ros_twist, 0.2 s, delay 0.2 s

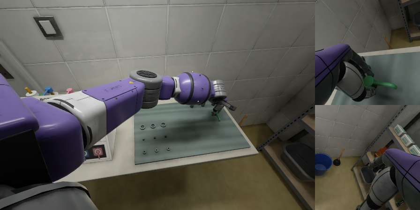R 439 -400 408, 0 0 -100, 100 0 0, 96, tips 15 -12 123, 21 106 124, 4 106 125, -13 107 122. L 671 65 57, 0 0 -100, -99 14 0, 18, tips 14 -28 124, 24 -61 126, 6 -61 125, -10 -41 59. Base. Head 37 46. Camera 132 49 559, 56 42 -72, 60 -80 0

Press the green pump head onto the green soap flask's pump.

right_twist: {linear: {x: 0.000, y: 0.000, z: 0.000}, angular: {x: 0.00, y: 0.00, z: 0.00}}
right_gripper: {position: 0.096}
right_thumb: {thumb_x: 0.000, thumb_y: 0.000, thumb_z: 0.000}
right_index: {index_x: 0.000, index_y: 0.000, index_z: 0.000}
right_middle: {middle_x: 0.000, middle_y: 0.000, middle_z: 0.000}
right_ring: {ring_x: 0.000, ring_y: 0.000, ring_z: 0.000}
left_twist: {linear: {x: -0.003, y: 0.003, z: 0.022}, angular: {x: 0.00, y: 0.00, z: 0.00}}
left_gripper: {position: 0.003}
left_thumb: {thumb_x: 0.000, thumb_y: -0.005, thumb_z: 0.000}
left_index: {index_x: -0.001, index_y: 0.005, index_z: 0.000}
left_middle: {middle_x: 0.000, middle_y: 0.000, middle_z: 0.000}
left_ring: {ring_x: 0.000, ring_y: 0.000, ring_z: 0.000}
cmd_vel: {linear: {x: 0.000, y: 0.000}, angular: {z: 0.00}}
head: {pan: 0.00, tilt: 0.00}
